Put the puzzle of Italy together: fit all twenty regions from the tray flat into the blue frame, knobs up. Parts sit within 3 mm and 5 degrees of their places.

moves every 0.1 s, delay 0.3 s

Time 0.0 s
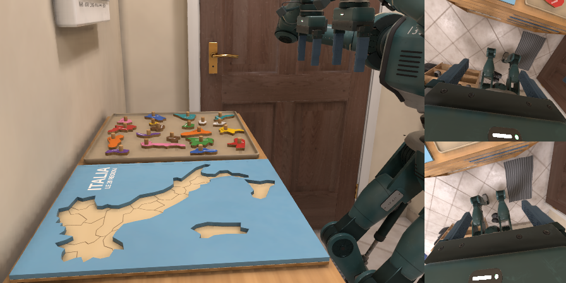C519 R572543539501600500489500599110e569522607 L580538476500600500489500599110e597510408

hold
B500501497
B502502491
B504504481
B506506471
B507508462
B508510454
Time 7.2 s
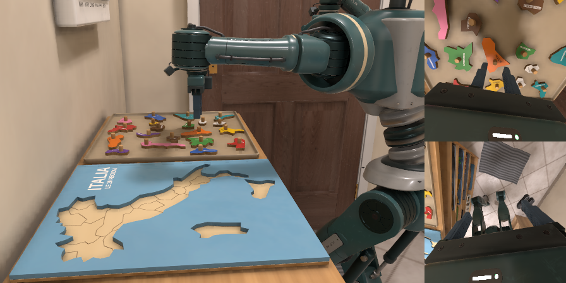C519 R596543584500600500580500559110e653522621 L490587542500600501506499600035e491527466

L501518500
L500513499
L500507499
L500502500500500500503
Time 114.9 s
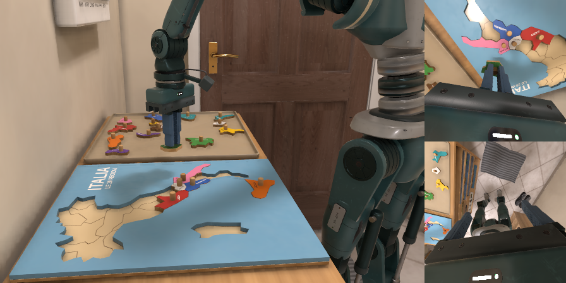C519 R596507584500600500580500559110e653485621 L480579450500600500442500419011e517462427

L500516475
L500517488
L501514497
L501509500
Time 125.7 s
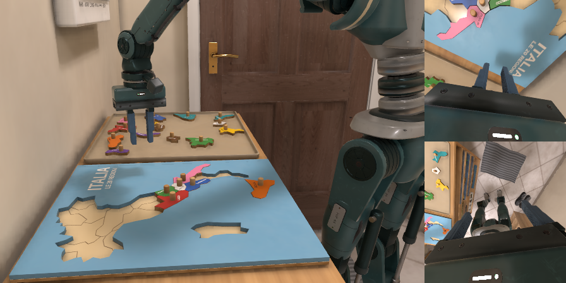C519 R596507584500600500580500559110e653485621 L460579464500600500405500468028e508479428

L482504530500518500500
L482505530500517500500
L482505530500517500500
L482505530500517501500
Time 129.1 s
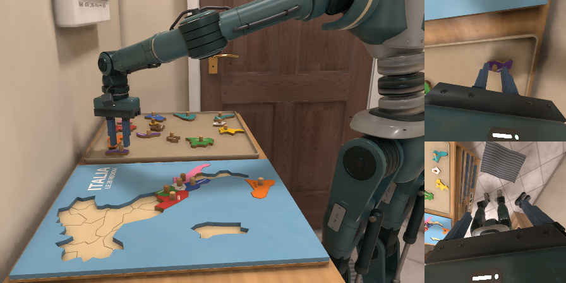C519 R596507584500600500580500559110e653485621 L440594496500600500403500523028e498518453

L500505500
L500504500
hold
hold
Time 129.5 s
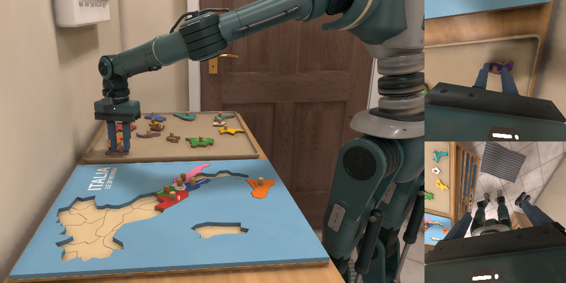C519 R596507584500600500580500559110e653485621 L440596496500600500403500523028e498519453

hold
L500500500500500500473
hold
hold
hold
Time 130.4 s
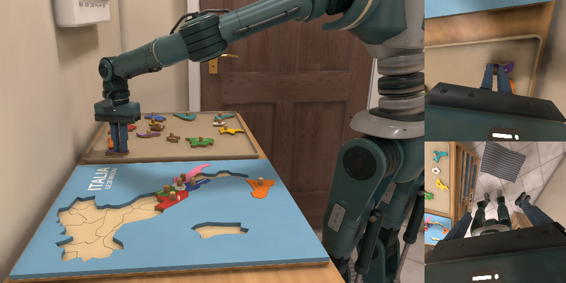C519 R596507584500600500580500559110e653485621 L440596496500600500403500523011e498520454

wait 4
L500492499
L501483498
L502473494
L504469488500499500500
L508470478500495500500
L514475469500490500500
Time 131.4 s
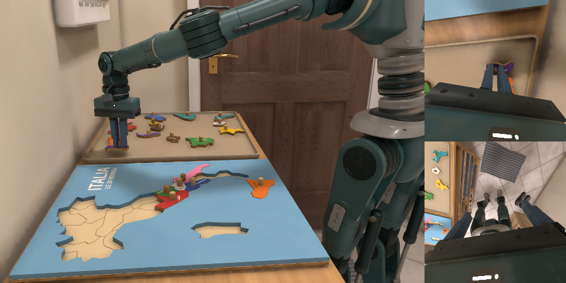C519 R596507584500600500580500559110e653485621 L440590495500600500403500524011e498516450

L517481462501487499500
L518487460501486499500
L517492459500486499500
L517494458500486499500
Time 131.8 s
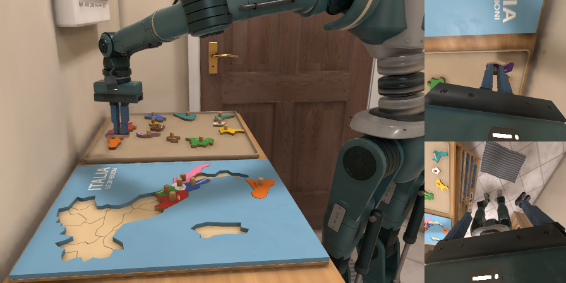C519 R596507584500600500580500559110e653485621 L446579483499600500401499511011e501502437

L517496458500487500500
L518497457500486500500e515466488
L518499458500486499500
L517501458500486499500
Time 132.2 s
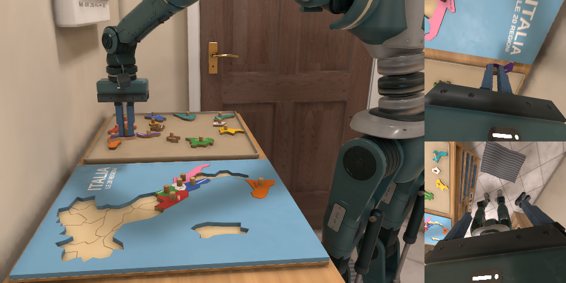C519 R596507584500600500580500559110e653485621 L452577468500600500400500494011e505488431

L517502457499486500500
L517502458499487500500
L518505459500487500500
L519509460500487500500
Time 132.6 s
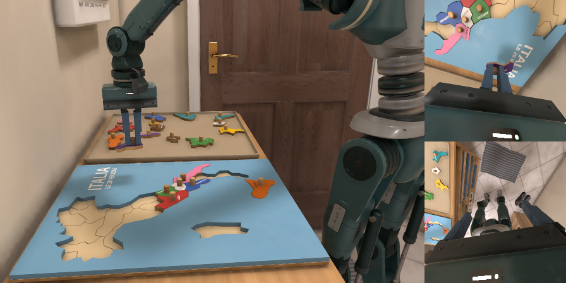C519 R596507584500600500580500559110e653485621 L460577448500600500404500471011e513472426

L517515465500491500500
L513519472
L507521483
L502520492
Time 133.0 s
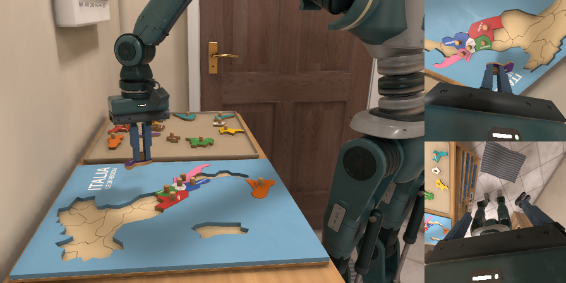C519 R596507584500600500580500559110e653485621 L468580432500600500411500455011e517469424

L500515498
L500509500500499500500
L501505500
L501504500
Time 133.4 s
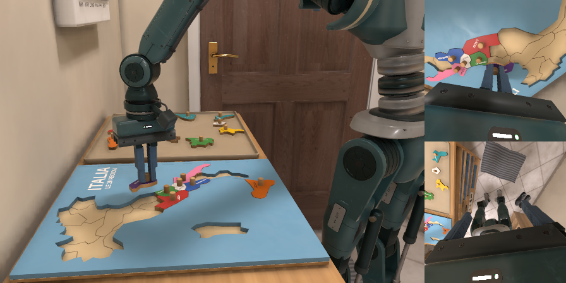C519 R596507584500600500580500559110e653485621 L470589427500600500411500455011e515473423

L500504500
L500503499
hold
hold
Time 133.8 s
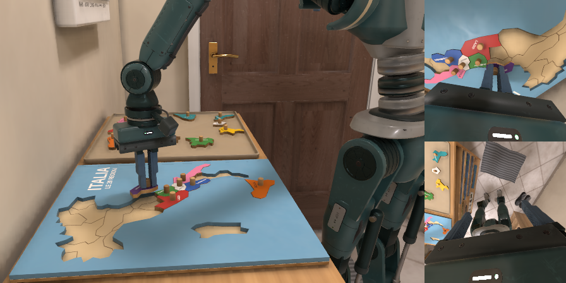C519 R596507584500600500580500559110e653485621 L470590427500600500411500454011e514474424

L500500501
hold
hold
hold
hold
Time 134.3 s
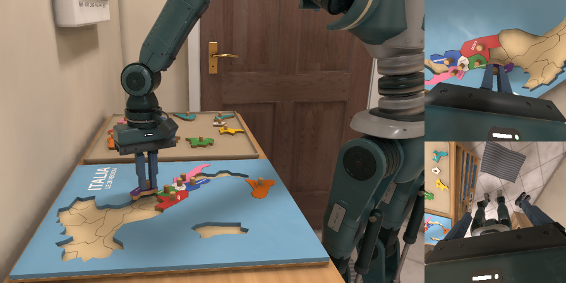C519 R596507584500600500580500559110e653485621 L470591427500600500411500454011e514475424

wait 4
L500501500
hold
L499502500
L499502500
L500503500
L501503499
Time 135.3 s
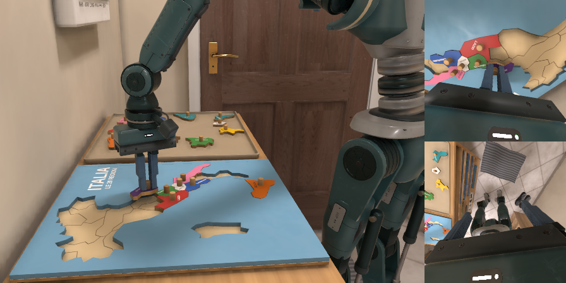C519 R596507584500600500580500559110e653485621 L470591427500600500411500454011e514475424

L500503500
L500502500
L500502500
hold
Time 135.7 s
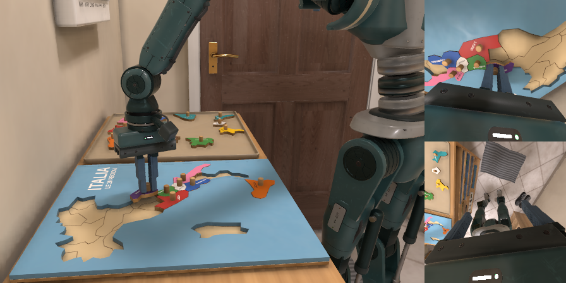C519 R596507584500600500580500559110e653485621 L470593427500600500411500454011e513476424

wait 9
L500500501
L499501501
hold
L500501500
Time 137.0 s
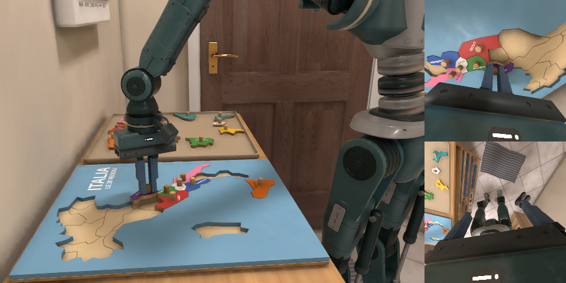C519 R596507584500600500580500559110e653485621 L470593427500600500411500454011e513477424

L500501500
L500502500
hold
L500502500
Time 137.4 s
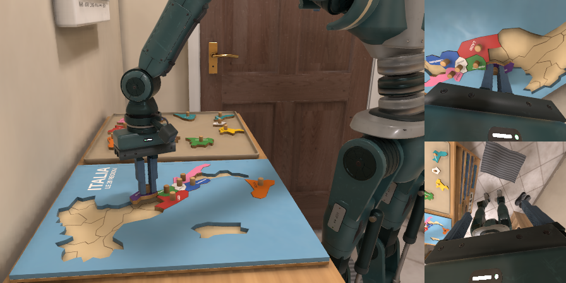C519 R596507584500600500580500559110e653485621 L470594427500600500411500454011e513477424

hold
L500502500
L500502500
hold
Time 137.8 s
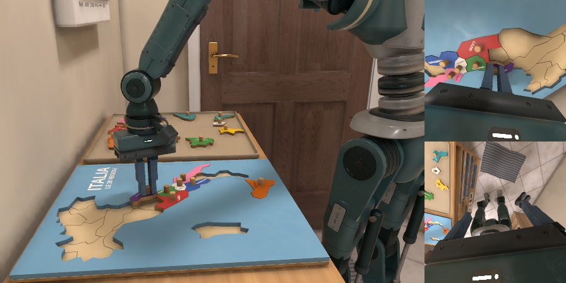C519 R596507584500600500580500559110e653485621 L470594427500600500411500454011e513478424

L500502500
L500502500
hold
L500501500
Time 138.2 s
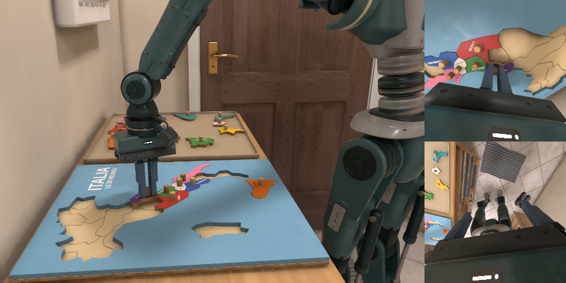C519 R596507584500600500580500559110e653485621 L470595427500600500411500454011e512478424

hold
L500501500
L500501500
hold
L500500500
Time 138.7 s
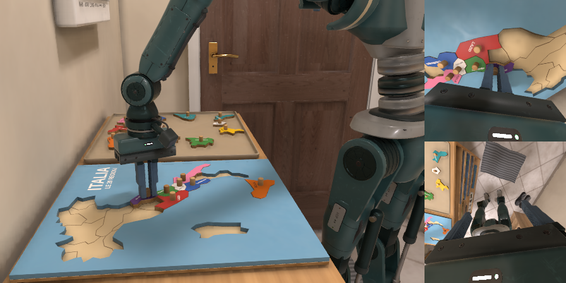C519 R596507584500600500580500559110e653485621 L470596427500600500411500454011e512479424

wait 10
L500500500500500500514
L500500500500500500508
hold
hold
hold
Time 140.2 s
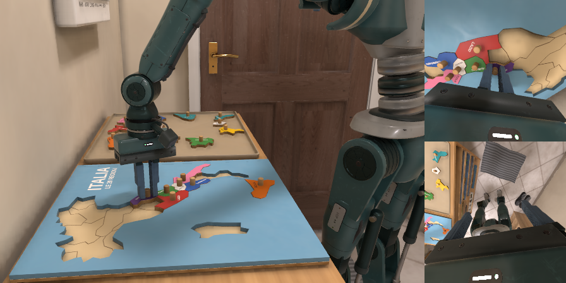C519 R596507584500600500580500559110e653485621 L470596427500600500411500454019e512479424

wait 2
L500498500
L500495500
L500491500
L500489500500500500504
L500488501
L500488501500500500505
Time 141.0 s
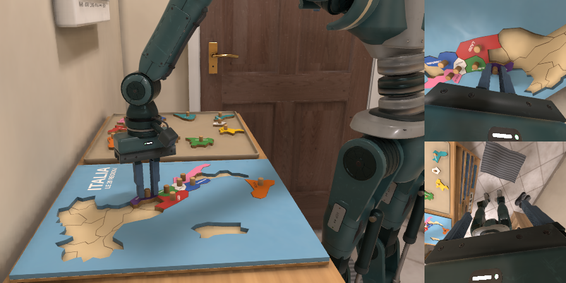C519 R596507584500600500580500559110e653485621 L470594427500600500411500454019e513477424

L500490500
L500492499
hold
L500499500
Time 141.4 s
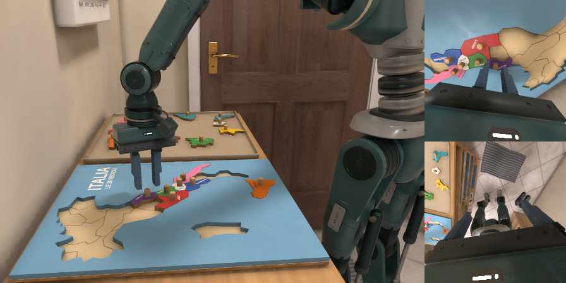C519 R596507584500600500580500559110e653485621 L470589427500600500411500454028e515473424

hold
hold
hold
hold
hold
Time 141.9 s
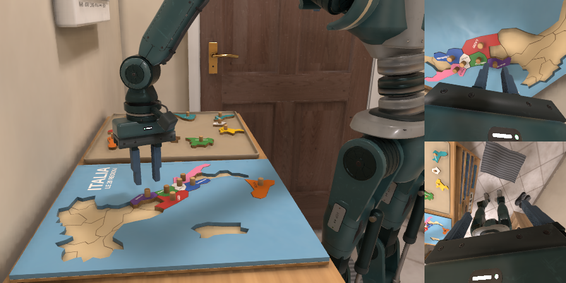C519 R596507584500600500580500559110e653485621 L470588427500600500411500454028e515473423

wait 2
L501492501
L502484504
L504480515
L507482528
L511488538
L513494544500501500500
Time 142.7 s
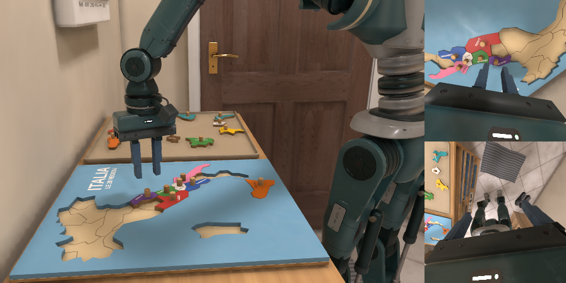C519 R596507584500600500580500559110e653485621 L471583430500600500411500454028e517468424

L514497547
L513497548500501500500
L514499547500501499500e491500510
L514500547500501499500e491505508
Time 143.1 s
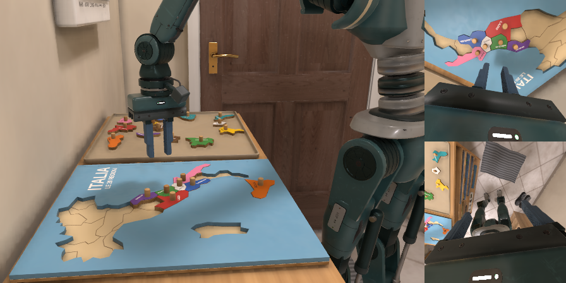C519 R596507584500600500580500559110e653485621 L476579447499600500411499455028e515463428

L513500546500501500500
L513501547
L513501547501501500500
L513502547
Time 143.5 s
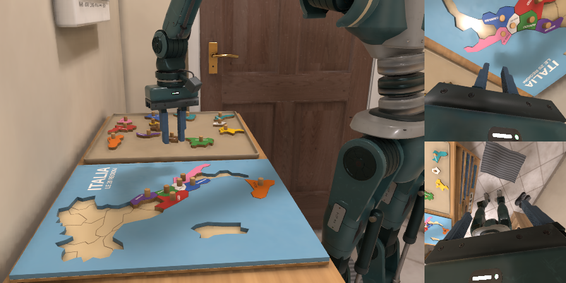C519 R596507584500600500580500559110e653485621 L481579465500600499410500456028e512463432

L512502547500501500500
L512502546500502500500
L513502545
L514502545
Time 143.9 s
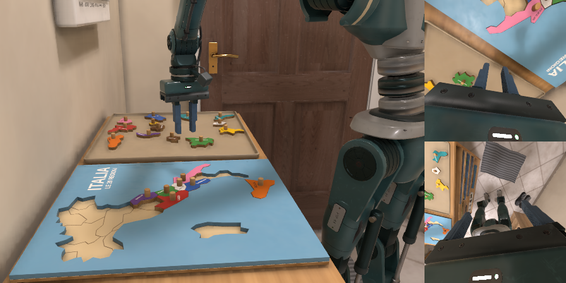C519 R596507584500600500580500559110e653485621 L486579484500600500410500457028e507470434

L513503544500501500500e499587506
L512503545
L513502547500501500500
L514502548500501500500
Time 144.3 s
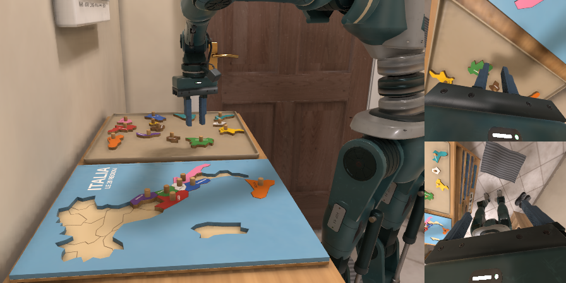C519 R596507584500600500580500559110e653485621 L492580506500600500409500459028e503504435

L514503549500502500500
L515505548
L516505548500501500500
L516505547500501500500
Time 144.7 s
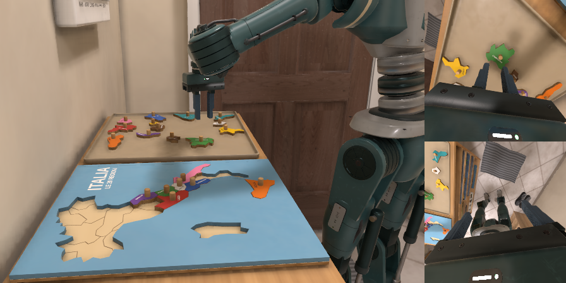C519 R596507584500600500580500559110e653485621 L497581526500600500408500461028e503529451

L514505546500502500500
L513505545
L512506543
L510507538
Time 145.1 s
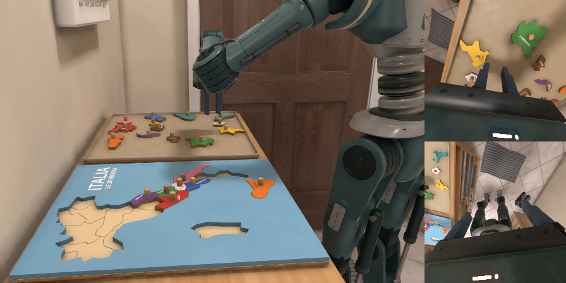C519 R596507584500600500580500559110e653485621 L503583546500600499407500462028e505539472

L508508530
L505508520
L502507510
L501506503
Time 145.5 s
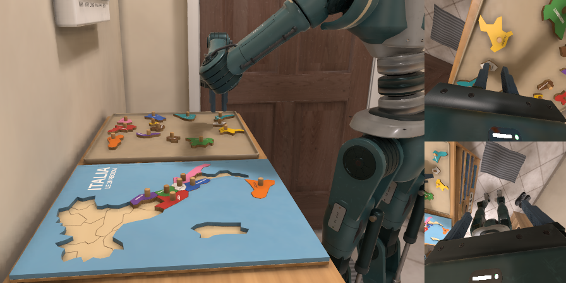C519 R596507584500600500580500559110e653485621 L508586562500600499407500463028e508542488

L500505500
L500504499
L500503500
L500501500
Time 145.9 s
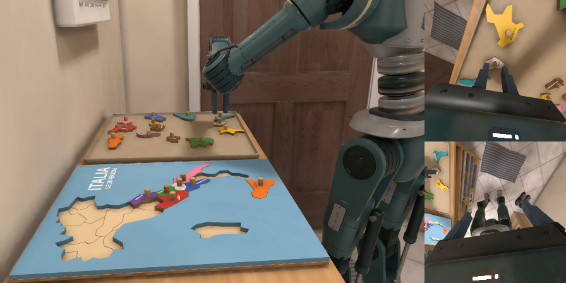C519 R596507584500600500580500559110e653485621 L508589564500600499407500463028e509543490

hold
hold
hold
hold
hold
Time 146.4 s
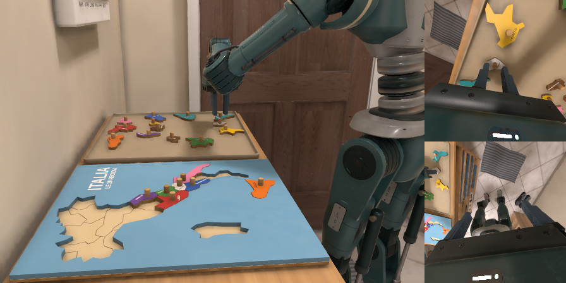C519 R596507584500600500580500559110e653485621 L508589564500600499407500463028e509543490

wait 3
L499501500
L499502500
L500504501
L501505501501501501500
L500505501
L500505500
L500505500
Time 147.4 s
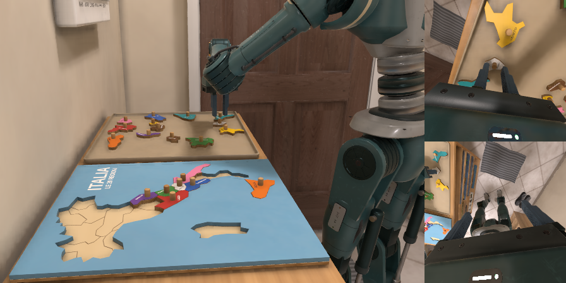C519 R596507584500600500580500559110e653485621 L508591565500600500407500464028e509543490

L501505500
L500504500
L500504500
L500505500
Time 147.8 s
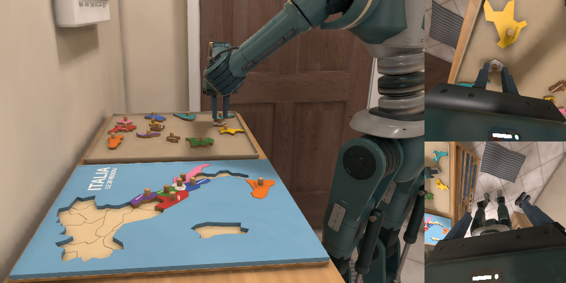C519 R596507584500600500580500559110e653485621 L508593565499600500407499464028e510544490

L500505500
L500504500
L500504501
L500503500
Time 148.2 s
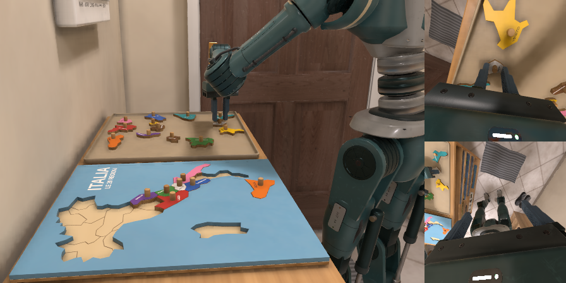C519 R596507584500600500580500559110e653485621 L508595565499600500407499464028e510544490

L500502500
L500501499
hold
hold
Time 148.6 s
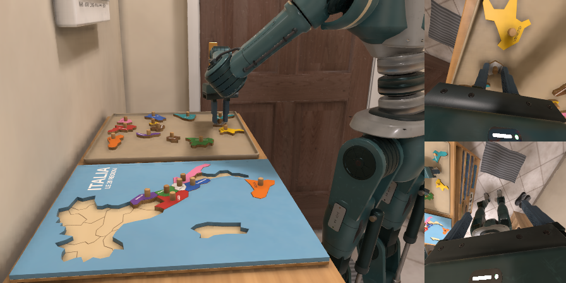C519 R596507584500600500580500559110e653485621 L508596565499600500407500464028e510545490

hold
L500500500500500500473
hold
hold
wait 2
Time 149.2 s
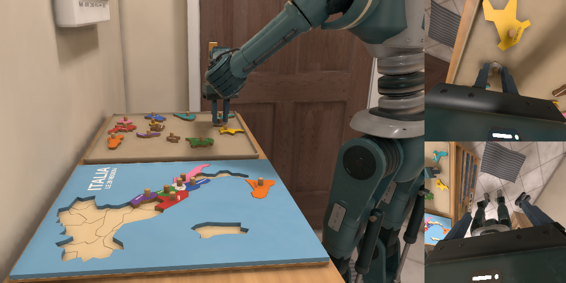C519 R596507584500600500580500559110e653485621 L508596565499600500407499464021e511545490

hold
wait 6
L500491500
L499482497e497499499
L496475489
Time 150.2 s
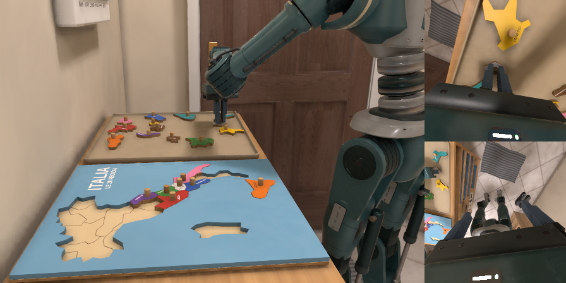C519 R596507584500600500580500559110e653485621 L508596565499600500407499464011e511545490

L494473479
L492476468
L491483459
L490488454500501500500
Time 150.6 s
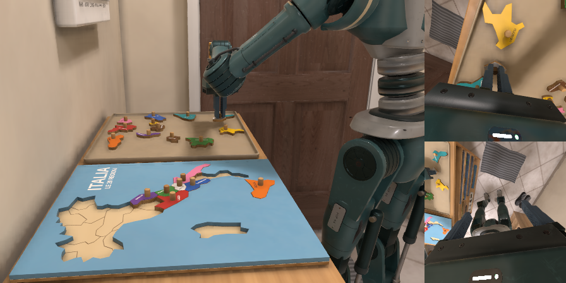C519 R596507585500600500580500559110e653485621 L507588562499600501407499464011e508543486

L489490453500502500500
L488493452499502499500
L487495452499502499500
L486496452499503500500
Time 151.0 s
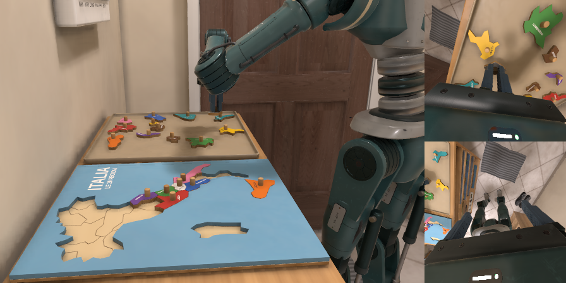C519 R596507584500600499580500559110e653485621 L503581544499600501406499465011e504537467

L486496452500503500500
L487498452500502500500
L488499452500502500500
L488499453500503499500
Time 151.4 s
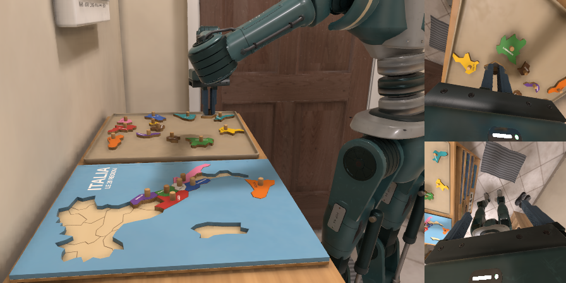C519 R596507584500600499580500559110e653485621 L498579524499600500405499468011e502524446

L488498454500503499500
L488498454500502500500
L488498453500502500500
L488498453500502500500
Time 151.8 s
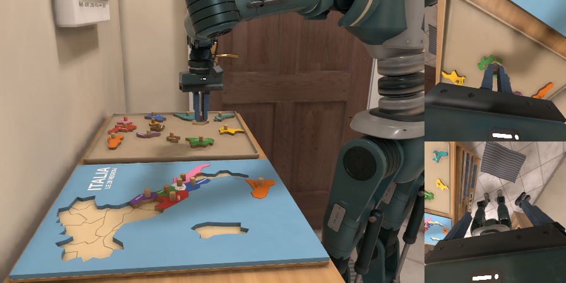C519 R596507584500600500580500559110e653485621 L493578504500600501404500472011e503491434

L487498453500502500500
L487498453500502500500
L487498453499503500500
L488500452
